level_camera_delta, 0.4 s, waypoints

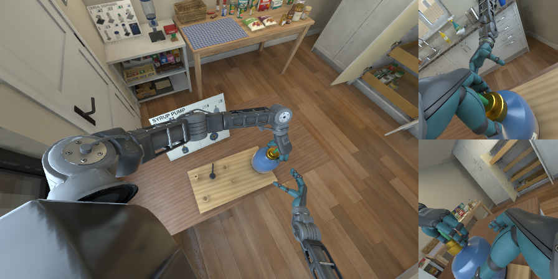R 365 685 133, -51 28 82, 85 0 53, 96, tips 15 -12 123, 21 106 124, 4 106 125, -13 107 122. L 324 662 247, -1 100 1, -50 -1 87, 57, tips 16 -9 124, 24 -82 125, 6 -81 126, -10 -40 59. Base. Camera 1669, 0 90 44, 100 0 0

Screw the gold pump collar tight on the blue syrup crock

R499500500t500500500i500500500 L498501499500404500520t499509500i499489500m500487500r500500505 B500500500
